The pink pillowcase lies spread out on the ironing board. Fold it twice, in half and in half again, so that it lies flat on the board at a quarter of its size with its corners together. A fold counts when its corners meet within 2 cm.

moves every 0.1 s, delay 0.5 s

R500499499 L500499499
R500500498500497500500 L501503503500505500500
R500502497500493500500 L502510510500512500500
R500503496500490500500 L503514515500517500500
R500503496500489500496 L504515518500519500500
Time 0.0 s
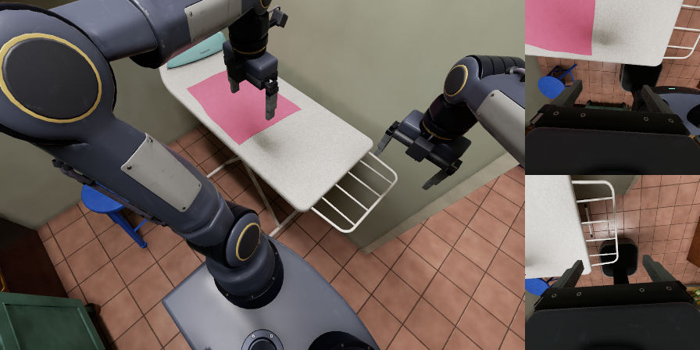C559 R583618325500600500570500429110e578539249 L497602358500600500570500429110e459533291

R500503495500488500500 L504515517501519500500
R500504495500488500500 L504516517501519500497
R500504495501488500500 L504517517501520500500
R500504496501488500497 L504517518500520500500
R500503495500487500500 L504516517500519500500
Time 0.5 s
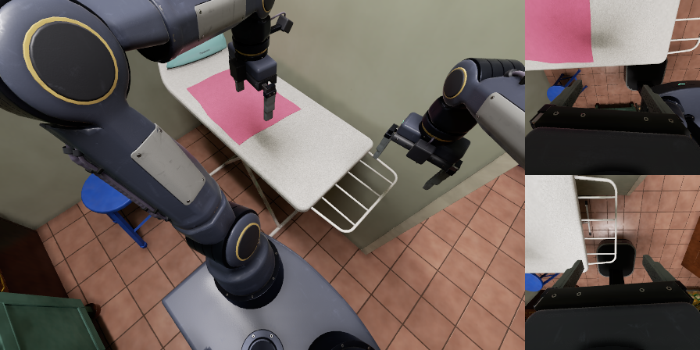C559 R583618324500600500577500436107e579539248 L498606363500600499557499418110e461533295

R500503496500487500500 L504516517500518500500
R500504495500486500500 L504518517501519500500
R501504495500486500496 L504518517501519500497
R500504495500486500500 L504518517501520500500
R500504495500485500500 L504518518500519500500
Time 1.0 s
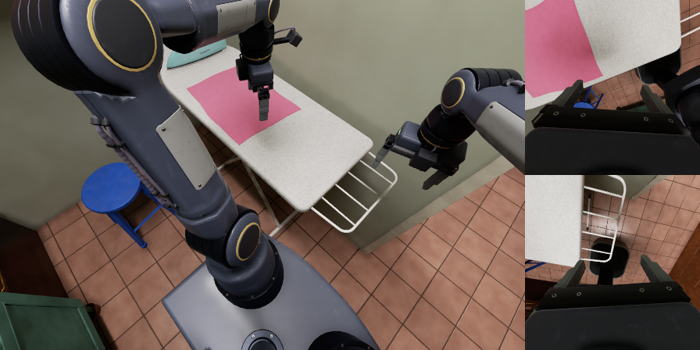C559 R583621322500600500589500454103e580539247 L500615373500600499526500403107e466533305

R500505494500484500500 L503519517500519500500
R501505494500484500496 L504520517500519499500
R500505495500483500500 L504520517501519499500
R500506494500482500500 L504521517501519500500
R500506494500482500500 L504522516501518500500
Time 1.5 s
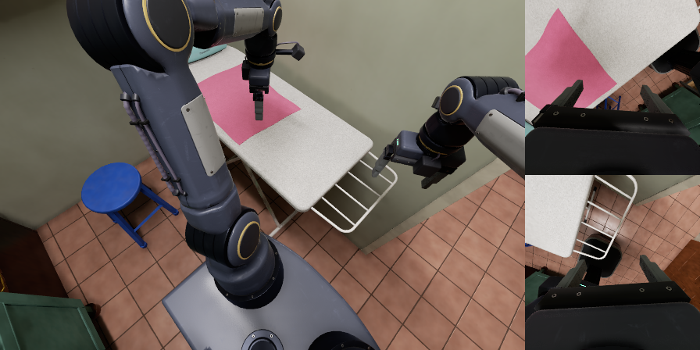C559 R583623321500600500597500477099e582539246 L502625382500600500492500400107e472535315

R500506494500481500496 L504522515500517500497
R500506494500481500500 L503521515501516500500
R500506494501481500497 L503520514501515500500
R500505494501481500500 L503520512501514500500
R501506493500481500500 L503520511500513500500
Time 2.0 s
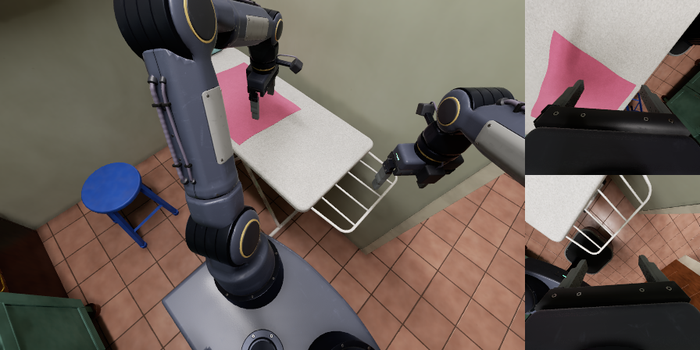C559 R583626318500600500600500508095e585540245 L504636392500600500459500409104e476540327

R501506494500481500500 L502520510500512500500
R500506494500481500496 L502520509500510500500
R500505494500481500500 L502518507501509500500
R500505494500482500500 L501517506501507500500
R500504495500487500500 L501512504500505500500
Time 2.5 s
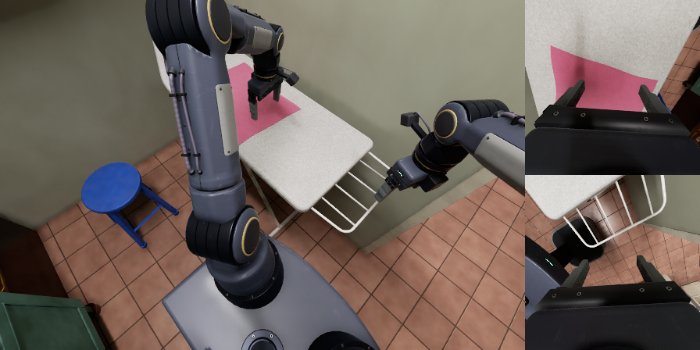C559 R583629316500600500591500541088e588540243 L505647400500600500436500423101e479547337

R500502497500494500500
L500500499
L500499498501500500500
hold
hold
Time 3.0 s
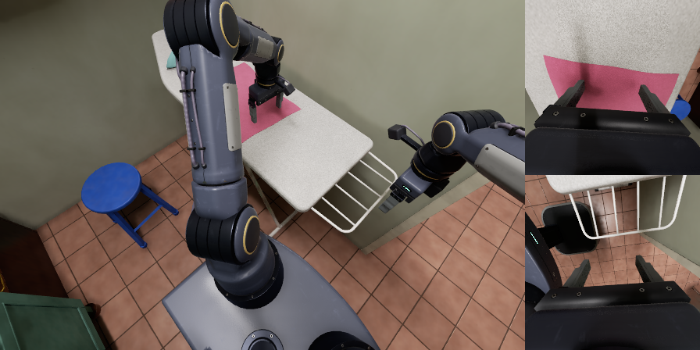C559 R583633313500600500573500568084e591541242 L506657404500600500424500435101e481553344

hold
hold
hold
R500498497 L500498498
hold
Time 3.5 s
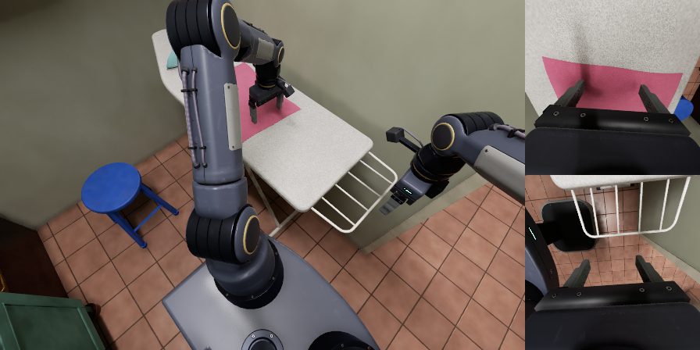C559 R583633313500600500571500570084e591541242 L506658405500600500423500436101e481554345

L500498498
hold
R500500499
L500500499
L500508498
L500515498
L499516498
L499512499
L500509499
L500507499
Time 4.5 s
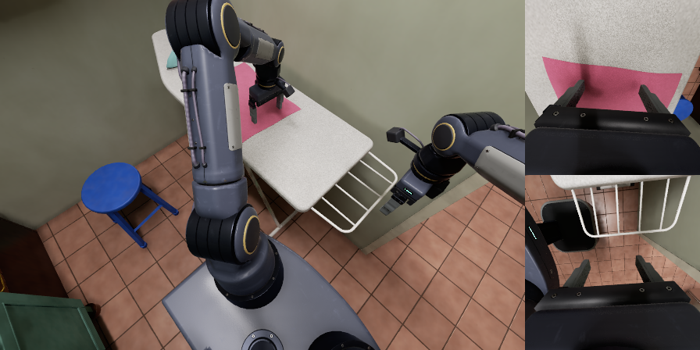C559 R583633313500600500571500570084e591541242 L506658405500600500423500436101e481554345

L500504499
L501503498500500500497
L505502494500500499496
L511502489500500499509
L519501482
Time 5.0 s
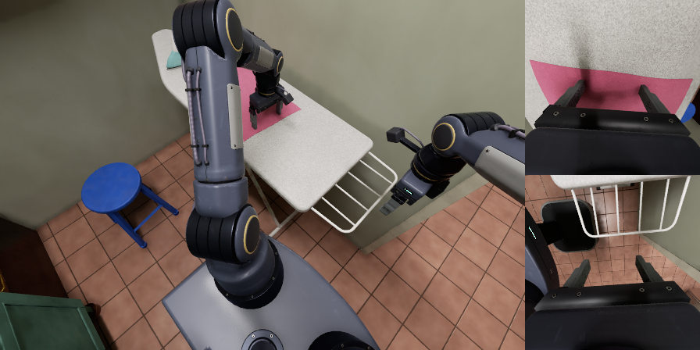C559 R583633313500600500571500570084e591541242 L506665404500600500423500436101e482557348

L525501477499499499500
L528500473499498499500
L530500471
L530500471500499500500
L531500470500499500500
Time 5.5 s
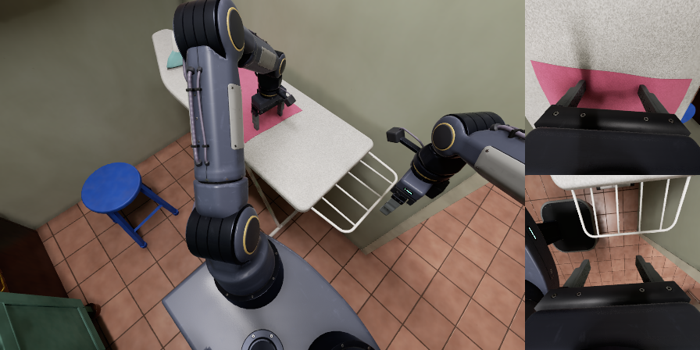C559 R583633313500600500571500570084e591541242 L509665403500600500423500436097e483556348

L530500471
L530500471500499499500
L531500471500498499500
L531500471
L530500471
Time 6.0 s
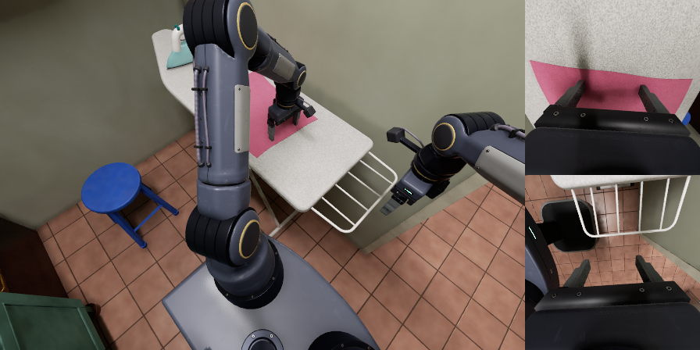C559 R583633313500600500571500570084e591541242 L522665391500600500425500434100e488553344

L529500472499499500500
L530500472500498500500
L530500472
L530501472500499499500
L527500474499499499500
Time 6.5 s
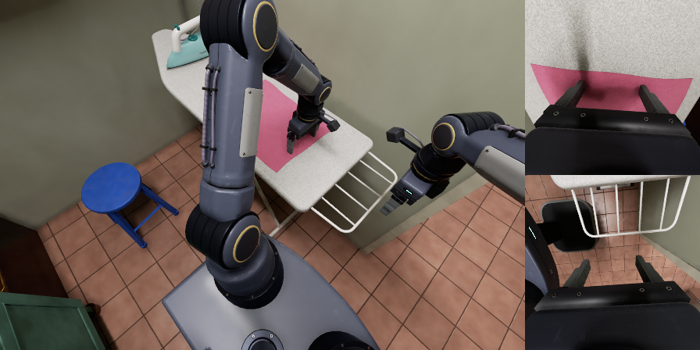C559 R583633313500600500571500570084e591541242 L538665377500600500426500432100e496550341

L523500477
L517501483500499500500
L510500490
L504500495
hold
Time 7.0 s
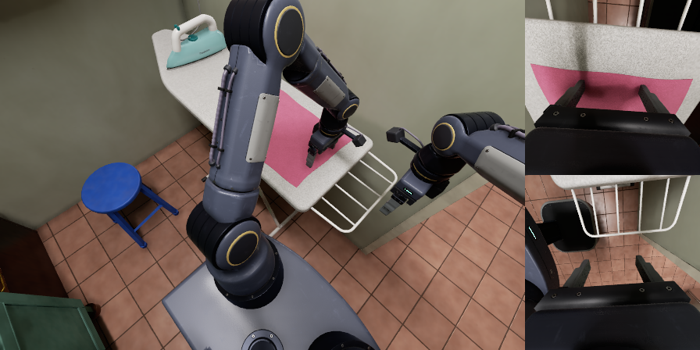C559 R583633313500600500571500570084e591541242 L552665365500600500428500431100e505549338

hold
R496503506 L496493502
R492507514 L492484507500500499497
R487512523 L483477517
R484514529 L475476524500500500496
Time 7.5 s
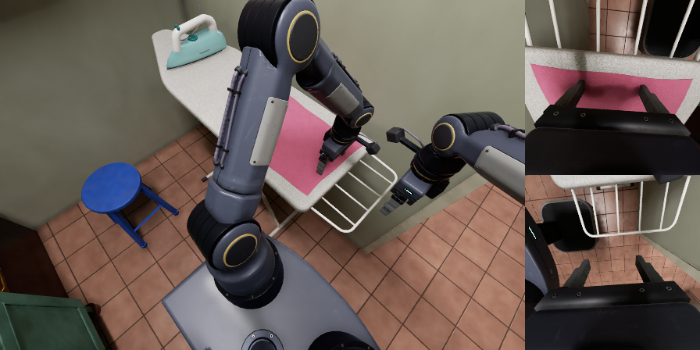C559 R583633313500600500571500570084e591541242 L558665359500600500429500430100e510550336

R482515532 L469480531
R482514534501499500500 L465484535500499500497
R483513532 L463488537
R484512531 L462491537
R485511530 L462495537
R485510529 L462498537500500500495
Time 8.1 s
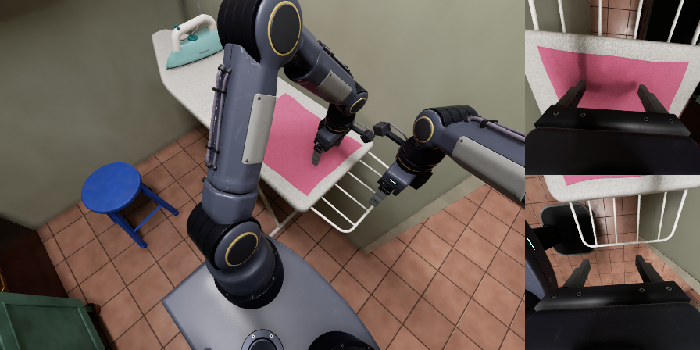C559 R579637322500600500571500570084e590545251 L552658365500600500429500430096e502546335

R485511527500499500500 L462500537500499500500
R485513527 L462501536
R486515527 L463504536
R486518526 L464508536500500500496
R488521522 L468513531
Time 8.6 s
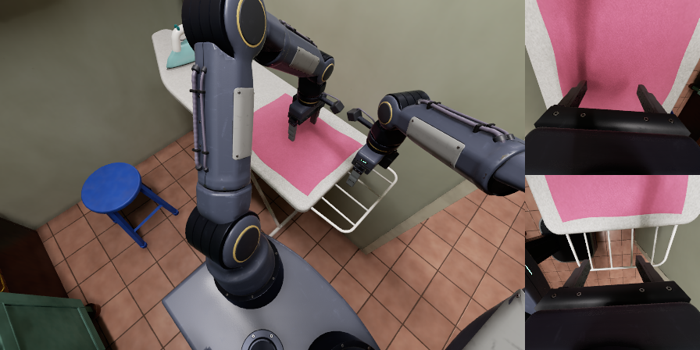C559 R571644337500600500571500571084e585554267 L535652382501600500429500429093e490546337

R490522517 L474516525
R493519511 L483516516
R496514505 L490513510
R498507501 L496506503
L498501500
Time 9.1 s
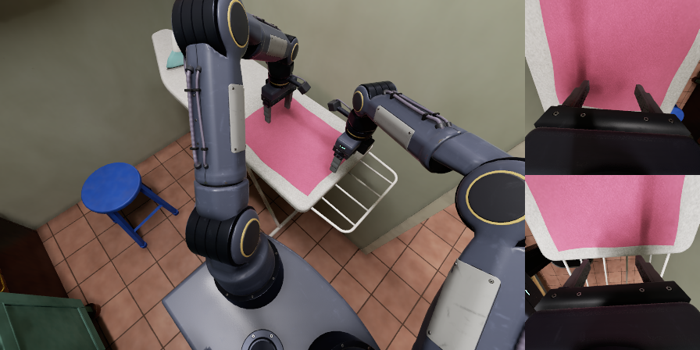C559 R562652353500600499570500571084e578566280 L514654403501600499430500429084e485552344

hold
L500499499
R500500499 L500500499
R498505499 L499505501501500501500
R496511500 L497510503
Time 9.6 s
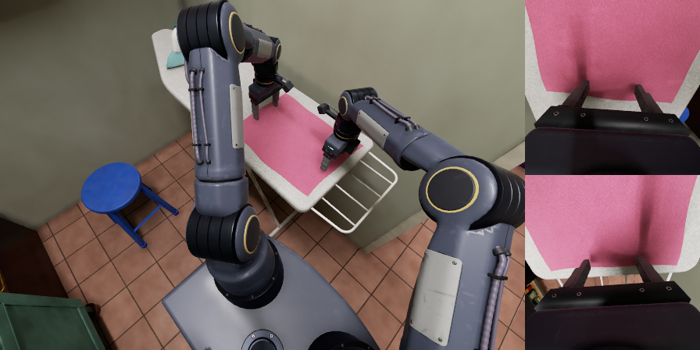C559 R559660358500600500570500571084e574574286 L505661411501600499430500429084e483559350

R495513500 L497512502501500501500
R496511500501501500500 L498510501
R498509499 L500506499
R499509499
L500505499
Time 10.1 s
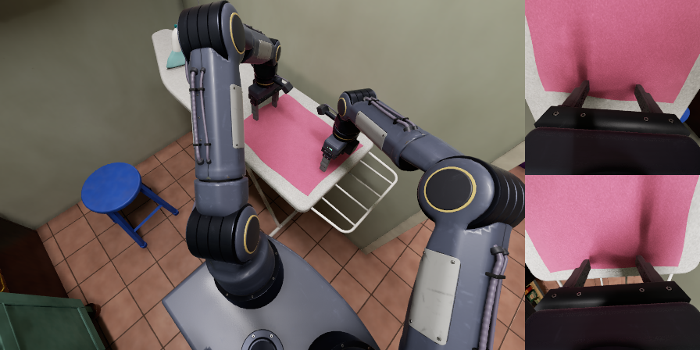C559 R558662359500600500570500571084e574574286 L505663412500600500430500429084e483559350

R499506499 L500504499
R499505499 L500503499
R499504499500500499490 L500503499500501500490
R499503499
R499502499500500500490 L500502499500500500490
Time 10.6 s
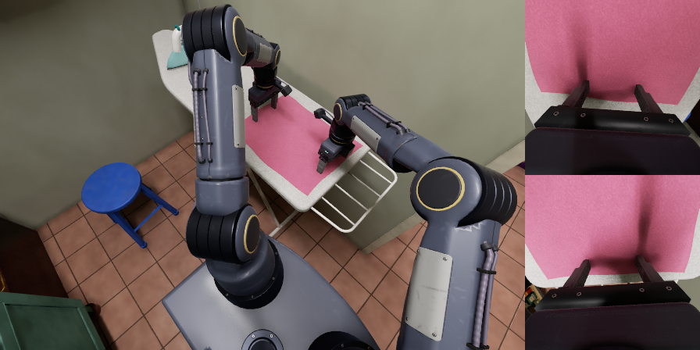C559 R557665360500600501571500571084e573577289 L504665413499600501430500429084e484561353

hold
R500502498500500500490 L500502498500500500490
R500503498501500500490 L500502498500500500490
R500502498501500500490 L500502498500500500490
L500502498500500500490
R501503499500500499490 L500502498500500500490
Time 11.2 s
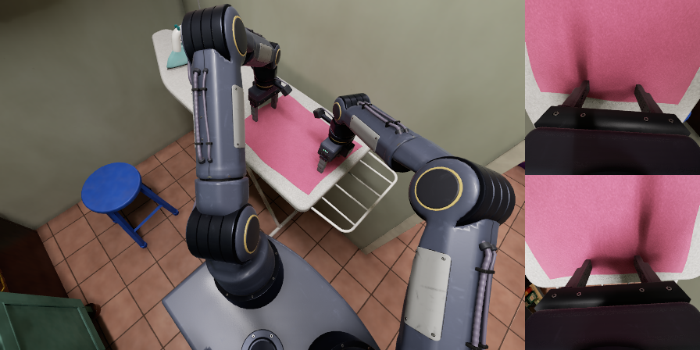C559 R557665360500600500571500571075e573577288 L504665413500600500429500429082e484561352

R501503499500500499490 L500502498500500500490
R501503499500500500490 L500502498500501500490
R501503499500500500500 L500502498500500500490
R501502498500500500490 L500503498500500500490
R501503498500500499490 L500503498500500500490
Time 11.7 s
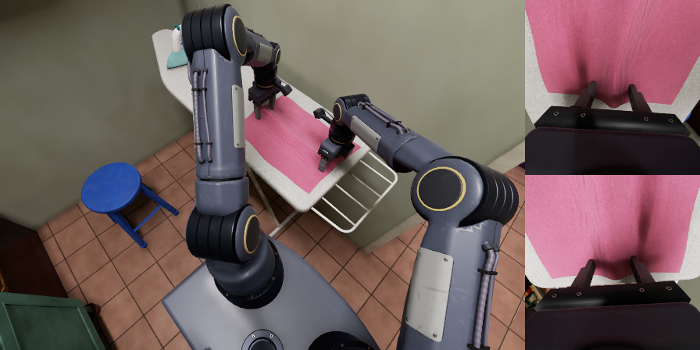C559 R557665359500600501571500571066e573576288 L504665413500600501430500429057e484561352

R501503498500500499490 L500502498500500500490
L500502498500500500490
R501503499500500500490 L500502498500500500490
R501503499500500500490 L500502498500500500490
R501503498500500500490 L500502498500500500491
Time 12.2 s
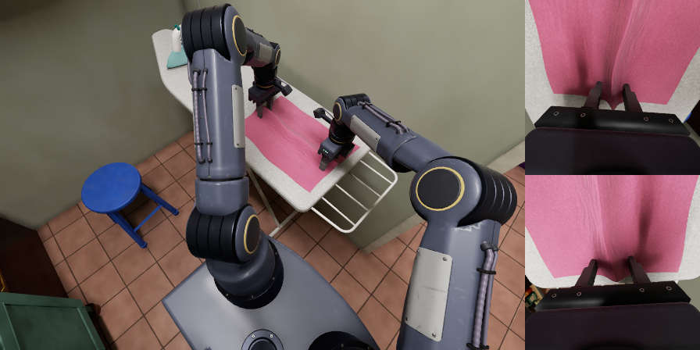C559 R557665359500600500571500571056e573577288 L504665413499600501430500429037e484561352

R501503498500500499490 L499502498500500500494
R501503498500500499490 L499502498500500500495
R500503498500499500490
R501503498500499500490
R501503498500500500490
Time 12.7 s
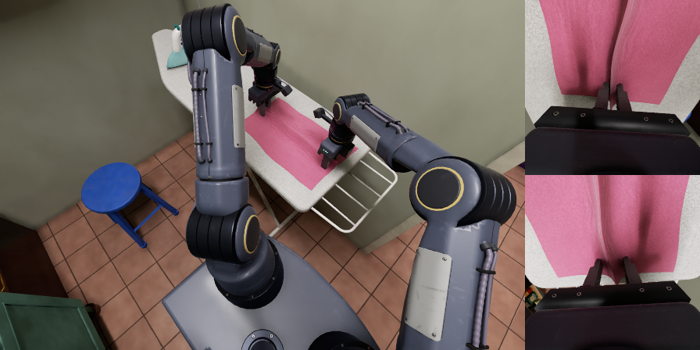C559 R557665359500600500571500570038e573577288 L504665413500600501430500429011e484561352

R501503498500500500490
R500503498500500500491
R500503498500500500491
R500503498500500499491
hold
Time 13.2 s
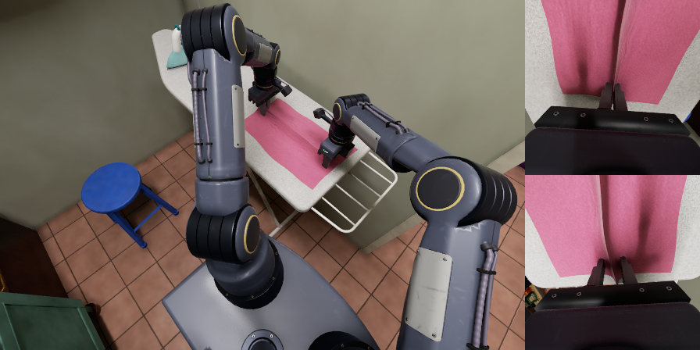C559 R557665359500600500571500571028e573577288 L504665413500600501430500429003e484561352

R501503498500500500492
R501503499500500500495
R501503499500500500495
R501503498500500500495
hold
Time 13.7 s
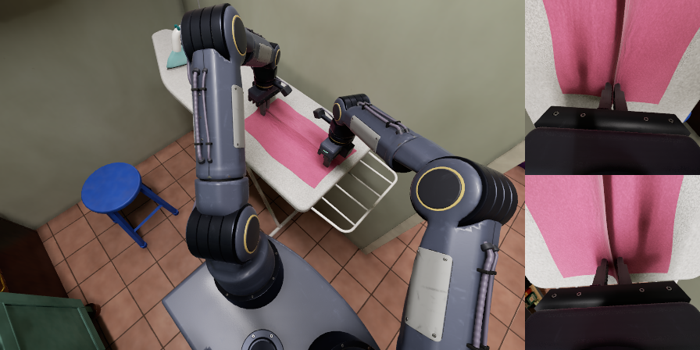C559 R557665359500600501571499571011e573577288 L504665413500600501430500429003e484561352

hold
hold
hold
hold
hold
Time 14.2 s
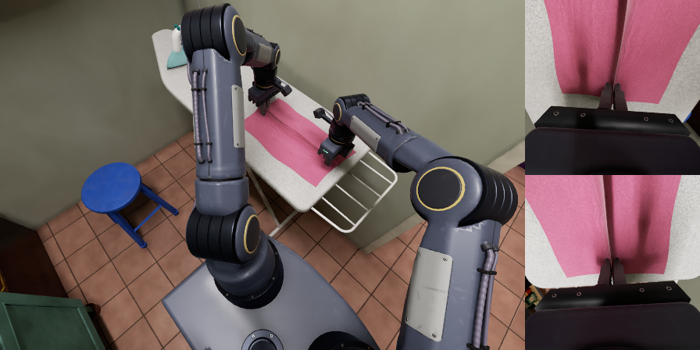C559 R557665359500600501571500571004e573577288 L504665413500600501430500429003e484561352

hold
R502495498500500499500 L501495499
R504487499 L503486499501501499500
R507476500502500498500 L508475501502501497500
R510469501503500496500 L511468501503500496500
R516465502505500494500 L516465502505500495500
R520467503506500494500 L520467503506500494500
R526469505508500492500 L526469505507500492500
R529473506509500491500 L529472506508501491500
R531476507509500490500 L532476507509501490500
